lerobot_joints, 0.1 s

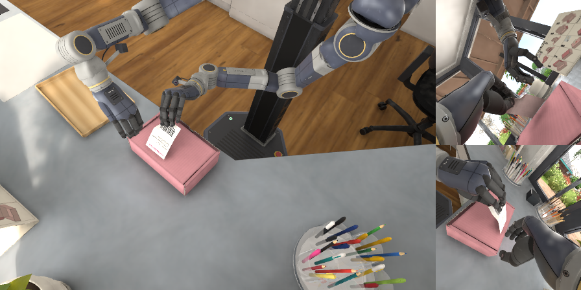R joints 24 69 -50 48 84 -93 -75, 593 -148 901, 0 1 -100, -3 100 1, 34, tips 15 22 124, 21 72 125, 4 72 125, -13 73 122, -28 74 109. L joints -89 26 46 74 -119 -55 70, 521 -75 910, 82 40 -40, -52 24 -82, 0, tips 15 -39 124, 21 -50 125, 4 -50 125, -12 -47 121, -27 -49 109. Torso joints 531. Base. Camera 807 282 1554, -45 -26 -86, -65 75 11
{"right_j1.pos": 23.7, "right_j2.pos": 69.1, "right_j3.pos": -49.7, "right_j4.pos": 47.9, "right_j5.pos": 83.6, "right_j6.pos": -93.3, "right_j7.pos": -75.0, "right_grip.pos": 36, "right_thumb_x.pos": 15.4, "right_thumb_y.pos": 22.5, "right_thumb_z.pos": 124.2, "right_index_x.pos": 20.7, "right_index_y.pos": 71.9, "right_index_z.pos": 125.1, "right_middle_x.pos": 3.7, "right_middle_y.pos": 71.9, "right_middle_z.pos": 125.3, "right_ring_x.pos": -12.6, "right_ring_y.pos": 72.8, "right_ring_z.pos": 121.6, "right_little_x.pos": -27.8, "right_little_y.pos": 74.3, "right_little_z.pos": 108.7, "left_j1.pos": -88.5, "left_j2.pos": 26.1, "left_j3.pos": 46.2, "left_j4.pos": 73.7, "left_j5.pos": -119.5, "left_j6.pos": -55.0, "left_j7.pos": 70.2, "left_grip.pos": 0, "left_thumb_x.pos": 14.9, "left_thumb_y.pos": -38.8, "left_thumb_z.pos": 123.7, "left_index_x.pos": 20.9, "left_index_y.pos": -49.8, "left_index_z.pos": 125.3, "left_middle_x.pos": 3.7, "left_middle_y.pos": -49.7, "left_middle_z.pos": 124.8, "left_ring_x.pos": -12.3, "left_ring_y.pos": -46.7, "left_ring_z.pos": 121.1, "left_little_x.pos": -27.5, "left_little_y.pos": -49.2, "left_little_z.pos": 109.3, "t1.pos": 531.2, "forward.pos": 0.0, "left.pos": 0.0, "turn_left.pos": 0.0}

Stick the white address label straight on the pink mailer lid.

{"right_j1.pos": 23.7, "right_j2.pos": 69.1, "right_j3.pos": -49.7, "right_j4.pos": 47.9, "right_j5.pos": 83.6, "right_j6.pos": -93.3, "right_j7.pos": -75.0, "right_grip.pos": 36, "right_thumb_x.pos": 15.5, "right_thumb_y.pos": 22.1, "right_thumb_z.pos": 124.3, "right_index_x.pos": 20.7, "right_index_y.pos": 72.0, "right_index_z.pos": 125.1, "right_middle_x.pos": 3.7, "right_middle_y.pos": 72.0, "right_middle_z.pos": 125.4, "right_ring_x.pos": -12.6, "right_ring_y.pos": 73.4, "right_ring_z.pos": 121.7, "right_little_x.pos": -27.9, "right_little_y.pos": 74.1, "right_little_z.pos": 108.7, "left_j1.pos": -88.4, "left_j2.pos": 25.8, "left_j3.pos": 45.8, "left_j4.pos": 72.9, "left_j5.pos": -119.7, "left_j6.pos": -55.4, "left_j7.pos": 71.1, "left_grip.pos": 0, "left_thumb_x.pos": 15.9, "left_thumb_y.pos": -42.5, "left_thumb_z.pos": 122.7, "left_index_x.pos": 20.6, "left_index_y.pos": -47.0, "left_index_z.pos": 124.3, "left_middle_x.pos": 3.7, "left_middle_y.pos": -49.4, "left_middle_z.pos": 124.7, "left_ring_x.pos": -12.2, "left_ring_y.pos": -46.5, "left_ring_z.pos": 120.9, "left_little_x.pos": -27.5, "left_little_y.pos": -49.4, "left_little_z.pos": 109.3, "t1.pos": 531.2, "forward.pos": -0.1, "left.pos": 0.1, "turn_left.pos": 0.0}
